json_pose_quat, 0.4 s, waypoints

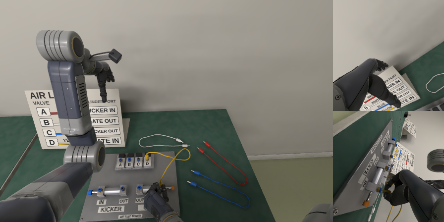R 285 12 78, 82 -24 -53, 29 96 1, 0, tips 15 37 124, 20 56 125, 7 45 63, -10 43 56, -22 42 51. L 559 194 343, 0 0 -100, -100 0 0, 96, tips 15 12 123, 21 -106 124, 4 -106 125, -13 -107 122, -28 -104 102. Base. Camera 111 -3 696, 68 -3 -74, -5 -100 0
{"right": {"position": [0.285, 0.012, 0.078], "rotation": [0.482, 0.130, 0.864, -0.066], "gripper": 0.000, "thumb": [0.015, 0.037, 0.124], "index": [0.020, 0.056, 0.125], "middle": [0.007, 0.045, 0.063], "ring": [-0.010, 0.043, 0.056], "little": [-0.022, 0.042, 0.051]}, "left": {"position": [0.559, 0.194, 0.343], "rotation": [0.001, 0.707, -0.707, -0.001], "gripper": 0.096, "thumb": [0.015, 0.012, 0.123], "index": [0.021, -0.106, 0.124], "middle": [0.004, -0.106, 0.125], "ring": [-0.013, -0.107, 0.122], "little": [-0.028, -0.104, 0.102]}, "base": [0.000, 0.000, 0.000]}

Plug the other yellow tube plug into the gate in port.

{"right": {"position": [0.285, 0.010, 0.069], "rotation": [0.479, 0.131, 0.865, -0.067], "thumb": [0.020, 0.050, 0.119], "index": [0.018, 0.045, 0.120], "middle": [0.007, 0.044, 0.065], "ring": [-0.010, 0.043, 0.057], "little": [-0.021, 0.041, 0.052]}, "left": {"position": [0.560, 0.193, 0.343], "rotation": [0.000, 0.707, -0.707, -0.001]}, "base": [0.000, 0.000, -0.001]}
